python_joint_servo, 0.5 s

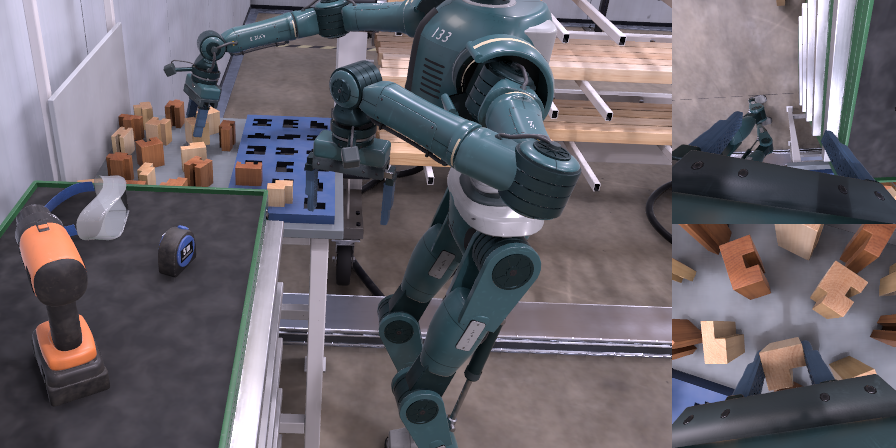R joints 75 42 -85 57 -93 64 -13, 624 -345 64, 24 11 -96, 45 -90 1, 47. L joints 109 88 -96 133 -81 99 -65, 301 340 233, 0 0 -100, 94 -34 0, 110. Torso joints 461. Base. Camera 408 1358 825, -7 -85 -52, -100 6 4
right.servo_j([1.303, 0.740, -1.485, 0.991, -1.629, 1.120, -0.227])
right.gripper.move(0.047)
left.servo_j([1.897, 1.538, -1.680, 2.324, -1.413, 1.720, -1.126])
left.gripper.move(0.110)
torso.move(0.461)
base.move(0.000, 0.000, 0.000)

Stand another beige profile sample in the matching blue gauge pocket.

right.servo_j([1.382, 0.875, -1.503, 1.417, -1.724, 1.216, 0.178])
right.gripper.move(0.043)
